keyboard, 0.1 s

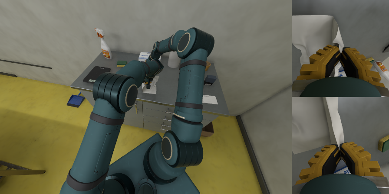R 14 507 673, -38 91 15, -91 -40 14, 0. L -10 507 521, -33 88 33, -91 -39 15, 0. Camera 606, 0 80 60, 100 0 0

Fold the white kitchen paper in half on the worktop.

R> d12 f5 s1 j5 L> d12 f5 s1 j5 x1
